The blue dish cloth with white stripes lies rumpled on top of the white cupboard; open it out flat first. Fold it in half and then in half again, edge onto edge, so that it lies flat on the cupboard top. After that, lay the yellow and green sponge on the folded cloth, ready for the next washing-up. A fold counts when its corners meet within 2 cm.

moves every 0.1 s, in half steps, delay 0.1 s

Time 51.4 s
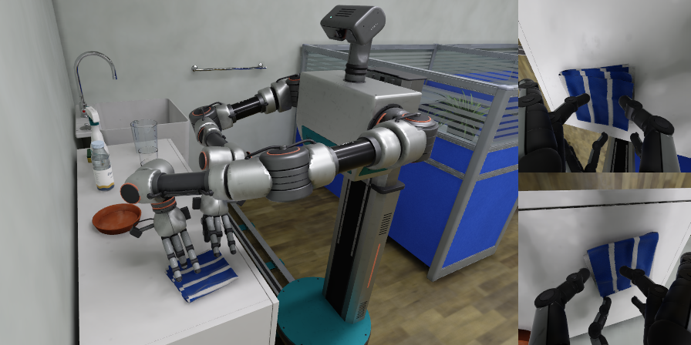C527 R473653437497596472547477415047t500467645i523603629m500532647r477603629e456599537 L456653418524596486460523589046t500532645i523402633m500468647r477398629e518577401

R505502492t500480500m500519500 L503502493t500520500m500481500
R503502493501502502500t500484500m500515500 L503502493503500501500t500517500m500485500
R501502494502502503500 L501502494
R503504493504500502500 L503502493501500502500
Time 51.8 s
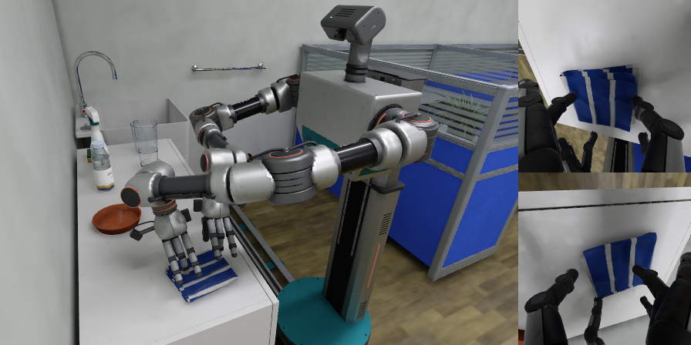C527 R474653435496596474547479414085t500448645i523603629m500551647r477603629e457599534 L457654417523596488459521589085t500552646i523402633m500449647r477398629e519578399

R506504494 L503504493504500502500
R504502495503500501500 L503504493
R503502493 L504502495503500501500
R503502493501500502500 L502502496
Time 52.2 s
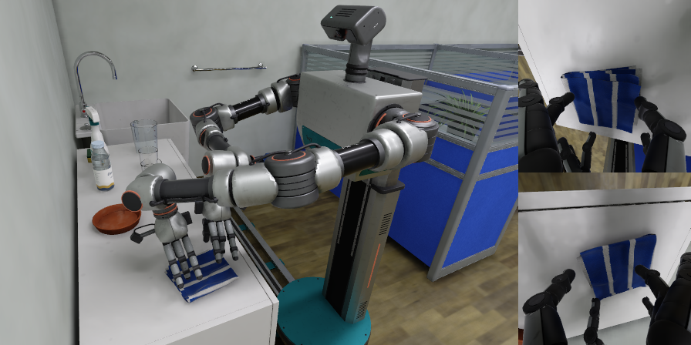C527 R475654434495597476547481414091t500445645i523603629m500554647r477603629e458598531 L457654416522597490459519589091t500555645i523402633m500447647r477398629e521578396

R503502493501500502500 L503502493501498502500
R503502493503502501500 L503502493501498502500
R503502493 L503502493503500501500
R503502493503500501500 L503504493503500501500
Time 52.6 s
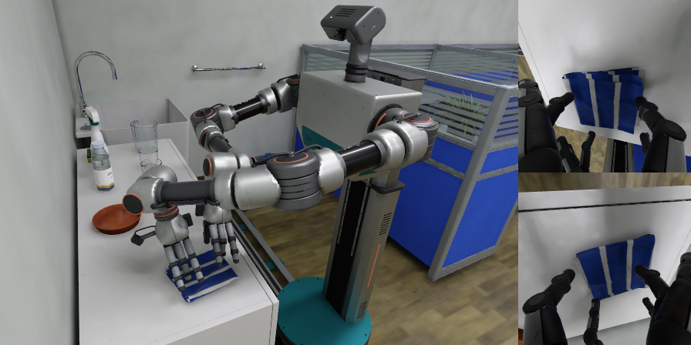C527 R476655432494597478546483413091t500445645i523603629m500554647r477603629e459598529 L458655414522597491458518589091t500556645i523402633m500447647r477398629e522578395

R503502493 L501502494503500501500
R503502493501500502500 L502502496503500501500
L502502496
hold
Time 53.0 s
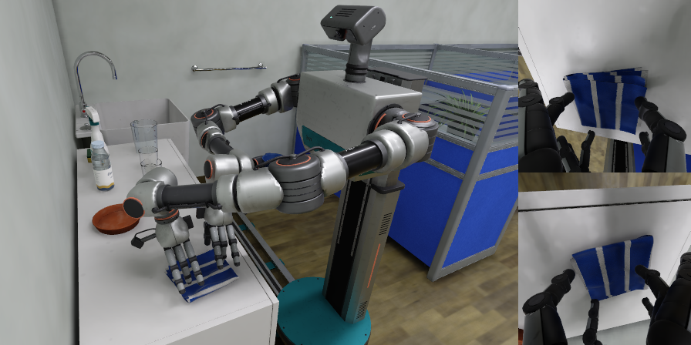C527 R476655431494598479547484413091t500445645i523603629m500554647r477603629e460598527 L458655413521597493458516589091t500556645i523402633m500447647r477398629e523579393

hold
hold
R500514500 L500512500
R500528500 L500524500
R500530500 L500526500
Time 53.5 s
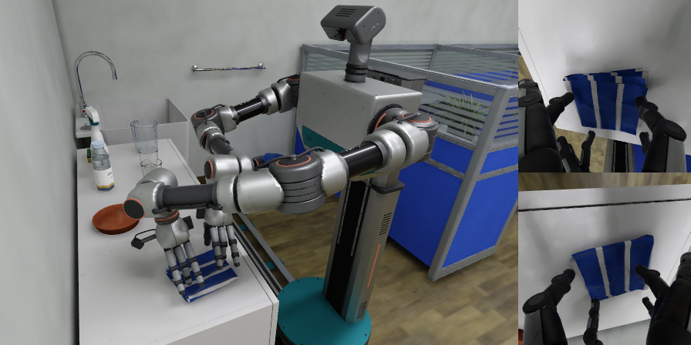C527 R476656431493597479547484413091t500445645i523603629m500554647r477603629e460599527 L458656413521597493458516589091t500556645i523402633m500447647r477398629e523580393

R500526500 L499522498
R501516502 L500514500
hold
Rt500499500
